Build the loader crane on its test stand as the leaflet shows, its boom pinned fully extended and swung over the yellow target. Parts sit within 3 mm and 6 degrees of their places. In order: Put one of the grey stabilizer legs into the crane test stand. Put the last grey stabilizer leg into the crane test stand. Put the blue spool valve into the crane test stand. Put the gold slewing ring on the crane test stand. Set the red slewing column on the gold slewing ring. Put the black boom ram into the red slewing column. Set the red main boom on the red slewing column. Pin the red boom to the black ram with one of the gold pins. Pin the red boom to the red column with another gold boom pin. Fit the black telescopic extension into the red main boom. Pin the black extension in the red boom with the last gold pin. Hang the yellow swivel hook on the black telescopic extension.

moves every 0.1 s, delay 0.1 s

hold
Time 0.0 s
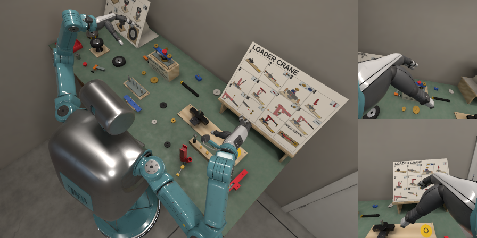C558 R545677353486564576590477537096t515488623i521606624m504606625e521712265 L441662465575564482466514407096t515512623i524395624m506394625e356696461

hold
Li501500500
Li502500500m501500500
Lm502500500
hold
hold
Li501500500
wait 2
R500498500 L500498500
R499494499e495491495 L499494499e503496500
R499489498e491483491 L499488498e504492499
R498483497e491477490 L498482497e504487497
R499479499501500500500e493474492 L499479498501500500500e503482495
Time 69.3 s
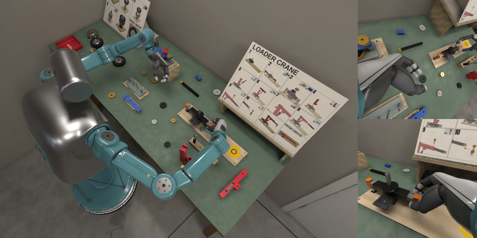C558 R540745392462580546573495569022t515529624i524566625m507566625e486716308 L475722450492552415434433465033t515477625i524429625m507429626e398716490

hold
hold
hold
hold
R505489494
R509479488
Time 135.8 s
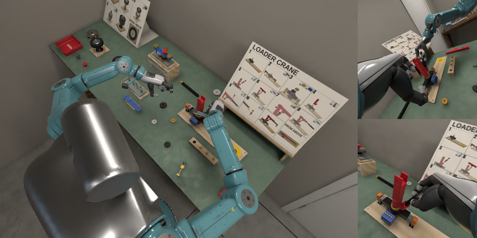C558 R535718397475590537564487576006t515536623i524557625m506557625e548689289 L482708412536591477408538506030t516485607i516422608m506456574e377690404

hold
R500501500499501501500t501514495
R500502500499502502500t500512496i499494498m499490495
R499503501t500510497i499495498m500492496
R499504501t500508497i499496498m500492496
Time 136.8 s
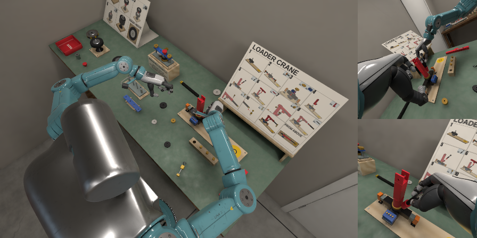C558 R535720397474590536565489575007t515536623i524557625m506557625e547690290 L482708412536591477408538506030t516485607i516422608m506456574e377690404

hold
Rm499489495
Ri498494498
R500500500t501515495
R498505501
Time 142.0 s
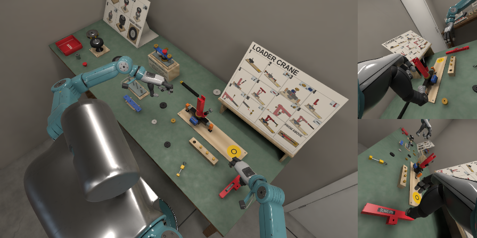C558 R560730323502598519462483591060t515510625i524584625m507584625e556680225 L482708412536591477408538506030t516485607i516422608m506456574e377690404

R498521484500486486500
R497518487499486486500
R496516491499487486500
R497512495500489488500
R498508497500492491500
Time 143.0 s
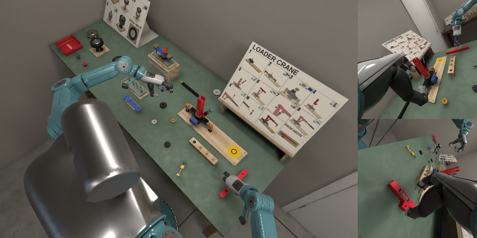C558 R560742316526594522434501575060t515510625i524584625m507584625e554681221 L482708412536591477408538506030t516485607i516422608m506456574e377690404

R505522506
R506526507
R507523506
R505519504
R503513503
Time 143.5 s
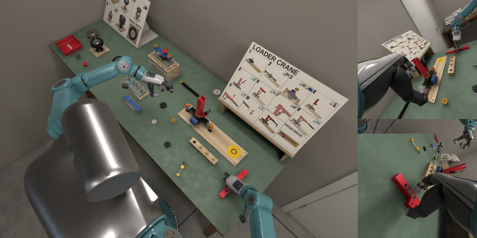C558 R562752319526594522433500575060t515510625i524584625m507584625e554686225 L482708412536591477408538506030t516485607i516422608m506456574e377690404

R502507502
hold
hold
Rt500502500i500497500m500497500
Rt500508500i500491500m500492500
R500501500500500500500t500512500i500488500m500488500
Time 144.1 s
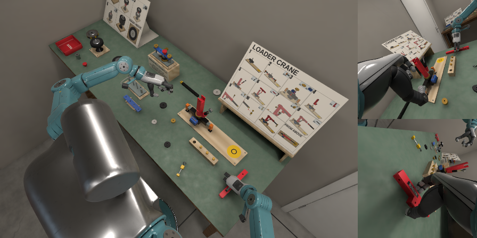C558 R563755319526594523433500575058t515510625i524584625m507583625e554688226 L482708412536591477408538506030t516485607i516422608m506456574e377690404

Rt500511500i500488500m500489500
Rt500504500i500498500m500498500
Rt501517496i499491498m500492497
Rt503532489i499485496m499485494
Rt504540483i498479494m499479492
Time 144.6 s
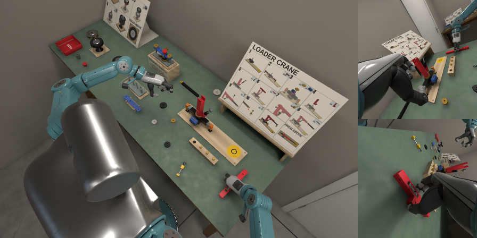C558 R563755319526594523433500575034t515524624i523572625m507572625e554688226 L482708412536591477408538506030t516485607i516422608m506456574e377690404

Rt503530489i499483496m499483494
Rt502522493i499484497m499484495
Rt502519494i499486497
Ri499487497m499485495
Rt501519495i499488498m500488497
Rt501519495i499489498m500489497
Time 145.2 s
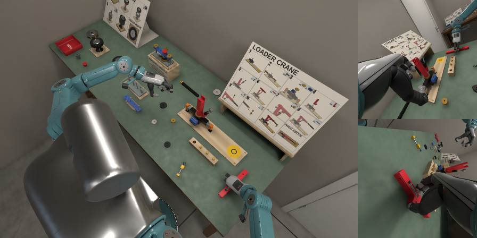C558 R563755320526594523433500575032t515525624i524572625m506571625e554688226 L482708412536591477408538506030t516485607i516422608m506456574e377690404

Rt501517496i499490498
Rt500515497i499492498m500490497
Rt500513497m500491497
Rt500513497i500493498m500492497
Lt500500501i500499502m500500501
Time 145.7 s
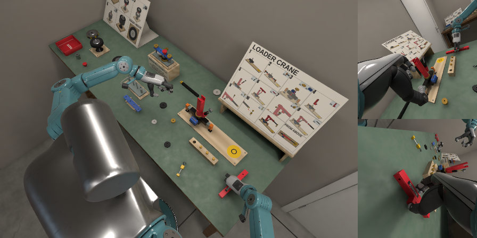C558 R563755320525594523433500575033t515523624i523571625m507571625e554688226 L482708412536591477408538506030t516485607i516422608m506456574e377690404

Rt500513497m499492498 Lt502504508i500493510m499499512
Lt502513515i502483516m499491532
Lt498522514i506477513m499463546
Lt499522508i507482506m501441537
Li503492501m501454519
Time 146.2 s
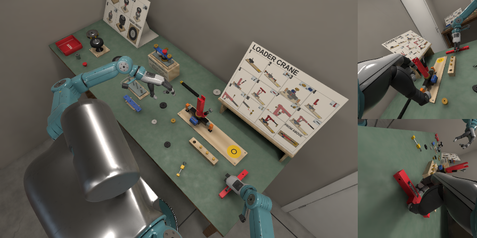C558 R563755319526594523434500575033t515523624i524571625m506571625e554688226 L482708412536591477408538506068t516501623i519399624m505437616e377690404

Lt500506500i503498500m501472503
Lt499502499m501488499
Li502499500
R500494500t501519495i499491498m500489496 L506501495499501499500t500494501i501508501m500507500
R500483500t501520495i499490498 L516504485497503497500t500488502i500511501m500512500
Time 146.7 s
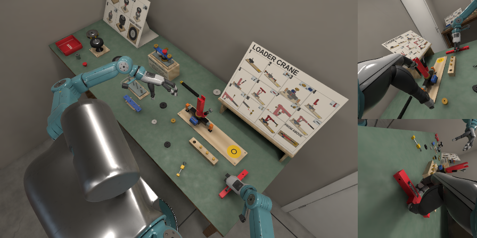C558 R563755319526594523433500575033t515523624i524571625m506571625e554688226 L482708412536591477408538506096t515512623i524394624m507395625e377690404

R499473503501499501500t501514497i499493499m500492497 L526506476495504494500t500486501i500511500m500512500
R497468506502497504500t501513497 L533507470494505492500i500506499m500512500
R493471511503495508500t501515497m499491497 L537508468493506492500t500495499i500507499m500512500
R490479516505493511500t501517496i499491498m499490496e504501513 L538509466493506492500t500496499i500511500m500512500
R487486520506491514500t501519495i499490498m499489496e504507519 L538509466493506491500t500491500i500511500m500512500
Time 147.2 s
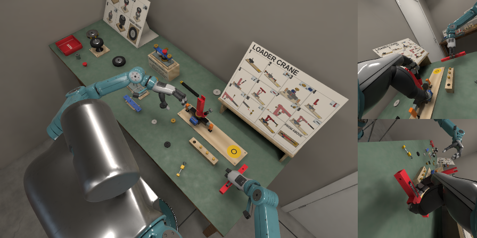C558 R561742323517595527430493571033t515524624i524571625m506571625e555685226 L498711397543583465413549510068t515497625i523411626m506415625e389701402

R486488521506491515500 L537509466493506491500t500490500i500511500m500505500
R486488522506491514500t501518495i499491498 L537509466493506491500t500491500i500505500m500504500
R487487521506491514500 L538508466493506491500t500492500i500505500
R487488521506490514500 L538509466492506492500t500499500i500502500m500504500
R487488521507490514500 L537509466493505492500t500500499m500501500
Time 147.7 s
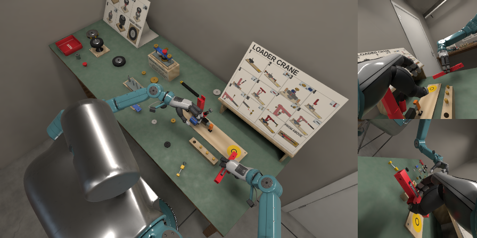C558 R552735334487592537424467556032t515524624i523571625m506571625e556690237 L518715379550570449423563512045t515484625i523423626m506424625e407714394

R486488521506491514500 L533508471494504493500t500500499i500501500
R486488521506491514500 L525506478495504494500t500494499i500503499m500501499
R486489522506491514500 L515503486497503496500t500498500i500501500m500499500
R486489522506491514500 L507501494t500498500i500501500m500501500
R488490519505492512500 L502500498i500499500m500499500
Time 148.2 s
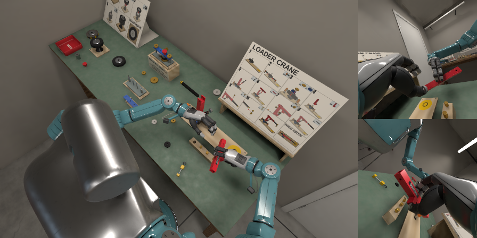C558 R544728345458580542428442538032t515524624i523571625m506571625e555697254 L532718366553560440431571511041t515482624i523426625m506425625e423720384

R491492514504494509500e496501525
R494495509503496506500e498499516 Lm500499500
R497498504
hold
hold
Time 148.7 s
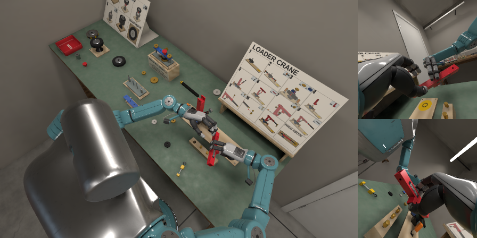C558 R540725351445572542433432529032t515524624i523571625m506571625e553698265 L532718366553560440431571511041t515482624i523425625m506425625e423720384

L500500500
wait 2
L502506498496498496500
L504512495493497494500
L510516488495498495500
L516516483
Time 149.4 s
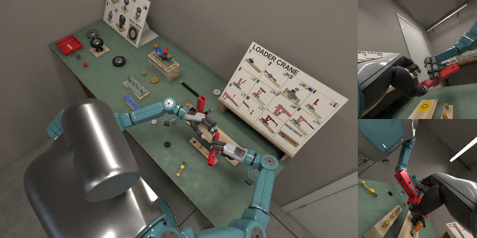C558 R540725351445572542433432529032t515524624i523571625m506571625e553698265 L533720365557555438434575506041t515482624i523425625m506425625e423723380

L515514483
L510510488
L505505494
hold
hold
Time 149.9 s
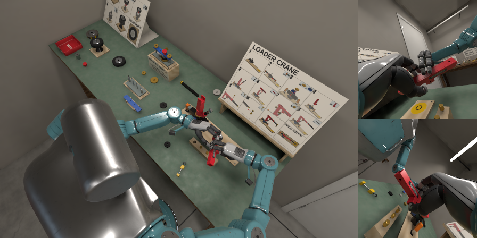C558 R540725351445572542433432529032t515524624i523571625m506571625e553698265 L539726359558552438435576504041t515482624i523425625m506425625e428725373

Lt500498500i500502500m500502500
Lt500493500i500507500m500508500
Lt500489500i500511500m500511500
Lt500489500i500511500m500511500
Lt500492500i500504500m500505500
Lt500498500i500504500m500504500
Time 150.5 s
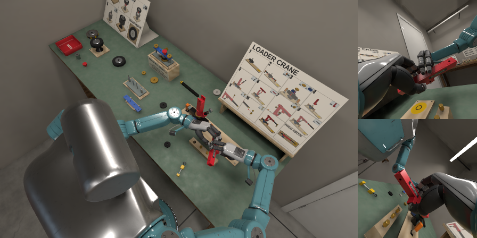C558 R540725351445572542433432529032t515524624i523571625m506571625e553698265 L539726359558553438435576504022t515472624i524435625m506435625e428725373

Lt500502500i501500500m500501500
Lt501487496i499508498m499508497
Lt503471488i498515494m499514493
Lt505462481i497520492m499519490
Lt504465482i497518492m499518491
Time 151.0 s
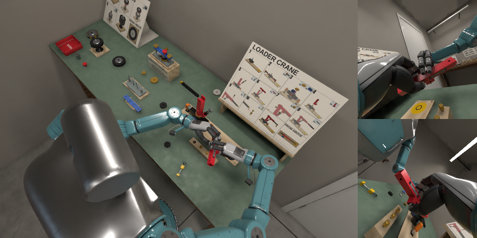C558 R540725351445572542433432529032t515524624i523571625m506571625e553698265 L539726359558553438435576504014t515468623i524438625m506438625e428725373

Lt504465483i496519492
Lt504467485i496518493m498517492
Lt504471487i498516494m500516493
Lt503474489i499514495m501513494
Lt503477491i499512496m501512495
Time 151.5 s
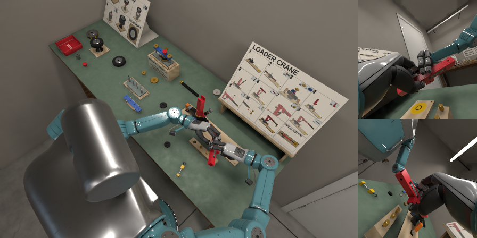C558 R540725351445572543433432529032t515524624i523571625m506571625e553698265 L539726359558553438435576504013t515467623i523438625m505439625e428725373

Lt502480493i498510497m499510496
Lt501483494i498509497m499509496
Lt501485495
Lt501486496i499508498m499508497
Rt501509498i500495499m500494498 Lt501484495i499509498
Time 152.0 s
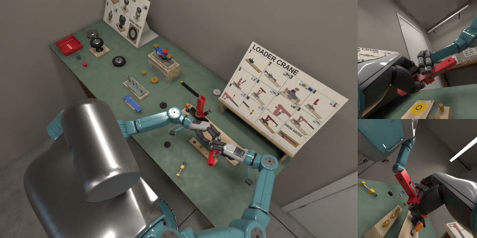C558 R540725351445572542433432529032t515524624i523571625m506571625e553698265 L539726359558553438435576504014t516468624i523438625m507439625e428725373

Rt501500500i500499500m500499500 Lt501480493i499510497m499510496
Rt500499500i500501500m500501500
Rt500499500i500502500m500502500 Li498511496
Rt500499500i500503500m500503500
R500500500t500498500i500503500m500503500
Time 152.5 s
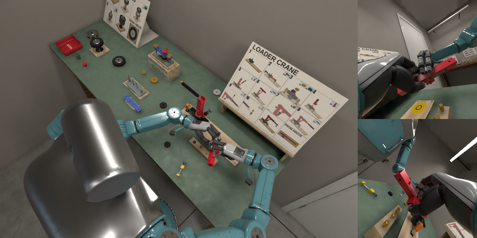C558 R540725351445572543433432529036t515521624i524572625m506572625e553698265 L539726359558553438435576504014t515468624i524439625m506439625e428725373

Rt500492500i500508500m500508500 Lt502481494i499510497
Rt500487500i500510500m500510500
Rt500490500
Rt500495500
Ri500502500 Lt502483494i498508497m500508497
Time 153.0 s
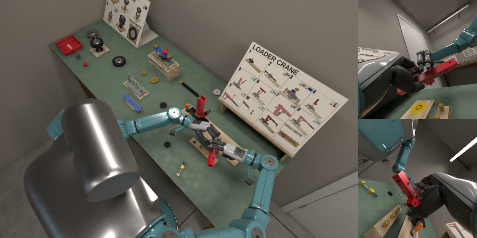C558 R540725351445572543433432529055t515511624i524581625m506582625e553698265 L539726359558553438435576504014t515469624i524440625m506439625e428725373

Lt502484495i498507497
Li499507498m500507498
hold
Lt502483495m499508497
hold
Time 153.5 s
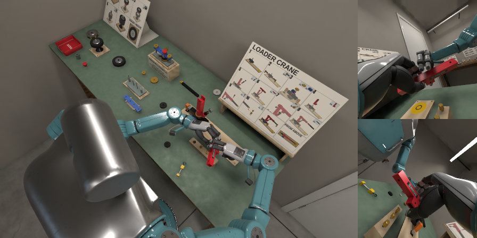C558 R540725351445572543433432529061t514509624i524584625m506584625e553698265 L539726359558553438435576504015t515469624i524439625m507439625e428725373

Lt502486496i498506498m499507497
R501498499 Lt502488497m500506497
R507490495 Lt502489497i499505498
R514482490 Lm500505498
R519478485500502499500
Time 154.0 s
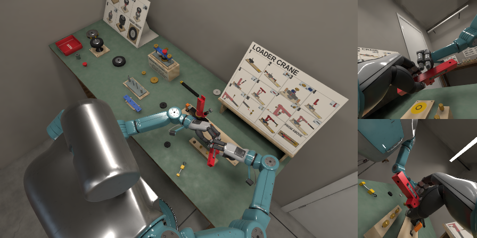C558 R540725350445572542433432529061t515509624i524584625m506584625e553698264 L539726359558553438435576504015t515470624i523439625m506439625e428725373

R520479484499506498500 L500499501500499501500t502486496i499506498m500506498
R520484485499511495500 L498494504501496504500t502485495e491497511
R518491486498515493500 L496487507502492507500
R516494487498516492500 L492479508502489510500m499507497
R516494488499517491500 L487472507501488513500t502484496i499507498m499508497
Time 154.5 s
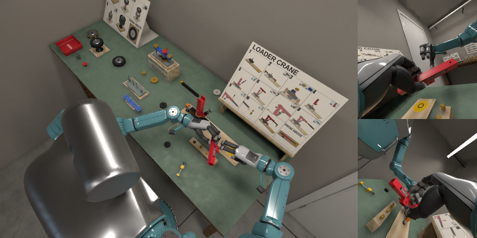C558 R552715343457576548434437540061t515509624i524584625m506584625e557693251 L538724360558557442431572502015t515469624i524439625m507439625e425724377

R517495488499517491500 L483468507500488514500t502483495i499508498
R517494488499517492500e500484465 L481466507499488514500t502482494i499508497m500509496
R517495488498517492500e499483467 L482467508499488514500t502484495m500508497
R517495488498517491500 L483469510498488515500t502486496i499506498m499507497
R516495488498517492500 L486473513497488516500t502487496m499506497
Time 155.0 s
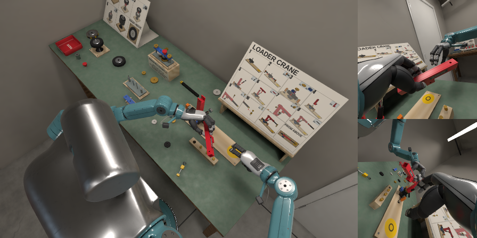C558 R561713337486582555440449562061t515509624i524584625m506584625e557686233 L529709365554571455417554486014t515469624i524439625m507439625e418717389

R516495489499516492500 L488476515497489516500t501488496
R513496491499514493500 L492480517497489515500
R509497494499510495500 L495484518498489515500t501487496
R505498497500505497500 L498487521497490516500t502483495i499507498m500507497
R503499498500502499500 L501490523497490516500t502481494i498509497m500509497
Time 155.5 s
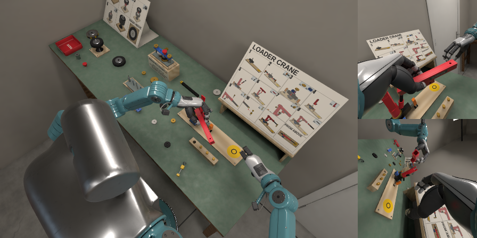C558 R569711332510584553452457576061t515509624i524584625m506584625e555679222 L524699372542582461410531468015t515469624i524439625m506439625e425710396

L505494525497489515500
R500500500 L507497525497489515500
L509500527497489515500t502483494i499508497
L512502529497489515500t502484495m499508496
L515504530497489515500t502485496i499507498m499507497
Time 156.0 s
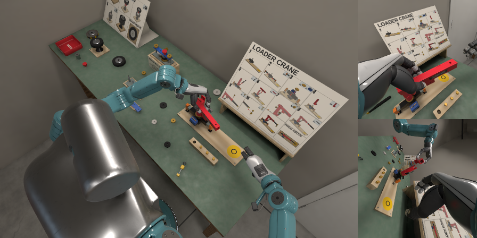C558 R570710331512584553454458578061t515509624i524584625m506584625e555679221 L525695384525589462413504450014t515469624i524439625m507439625e436698400

L516506530497489514500
L513506525498491511500
L510505519499493508500t501486496
L506503511500496504500t501488496i499506498m500506497
L503501505t501489497m500505498
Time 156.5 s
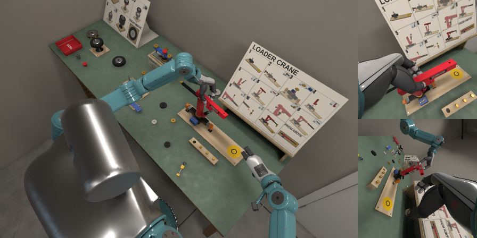C558 R570710331512584553454458578061t515509624i524584625m506584625e555679221 L532699400509591461427480435015t516469624i524439626m506439625e447688400

Lt501490497i499505498
Lt501489497
Lt501488497i499506498m499506498
Lt501486496i499507498
Lm499507497
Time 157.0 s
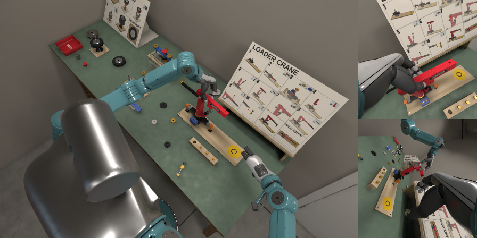C558 R570710331512584553454458578061t515509624i524584625m506584625e555679221 L532699401509592461428479434015t516469624i524439625m507439625e447687400

L500502500498500500500
L500506500496501498500
L499508501495501498500
L499506501
L500503500
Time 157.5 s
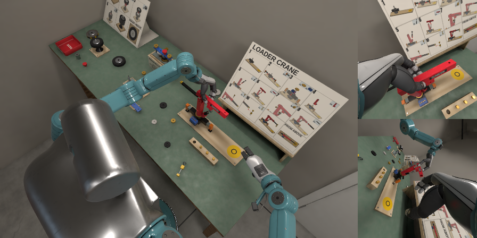C558 R570710331512584553454458578061t515509624i524584625m506584625e555679221 L532701401510590458427478435015t516469624i524439625m506439625e446689400

L500503499
L501503500
L502501502t500487496m500506498
L502500502501500498500
L500501500504500495500
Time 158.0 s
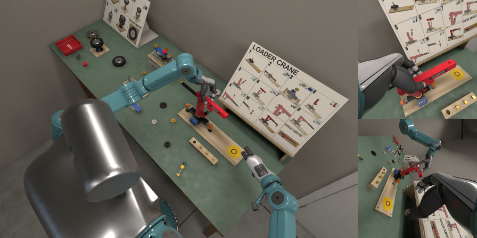C558 R570710331512584553454458578061t515509624i524584625m506584625e555679221 L533703401510589456427477436015t516469624i524439625m506439625e446690400

L498502498506500493500
L497501498507500493500
L497500498506500493500
L498500498506500493500t501488496i499506498
L498500499504500495500t501489497
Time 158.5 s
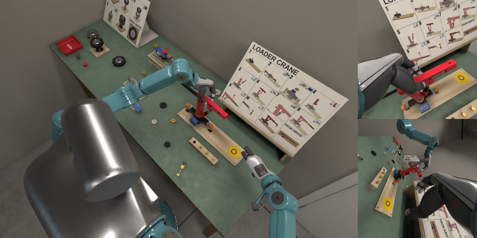C558 R570710331512584553454458578061t515509624i524584625m506584625e555679221 L532703401520591465425491434015t515469624i524439625m506439626e441694400

L499500499502501497500
Lt501487496
Lt501486496m500507497
hold
hold
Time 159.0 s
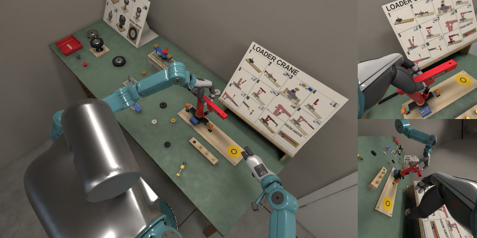C558 R570710331512584553454458578061t515509624i524584625m506584625e555679221 L532703401525592469424498435015t515469624i524439625m506439625e439697400

L500500499501499499500
hold
L500501499501499499500
L500503500
L500504500
